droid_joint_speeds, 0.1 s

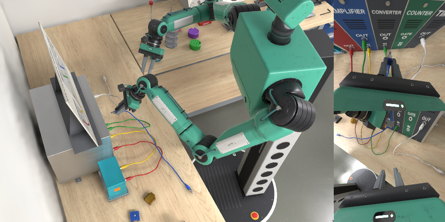R joints -2 60 -6 123 78 -65 -28, 477 -309 178, 34 53 -78, 84 -54 -1, 25. L joints 32 -11 -48 85 -14 -88 49, 628 -122 131, 64 1 -77, 1 -100 -1, 12. Torso joints 779. Base. Camera 611 824 1327, -13 -60 -79, -99 17 4

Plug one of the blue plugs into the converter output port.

[0.00, 0.01, 0.01, 0.01, 0.01, -0.01, 0.01, 0.78, 0.33, -0.13, -0.08, -0.56, -0.09, -0.18, 0.72, 1.00, -0.007, 0.000, 0.000, 0.00]
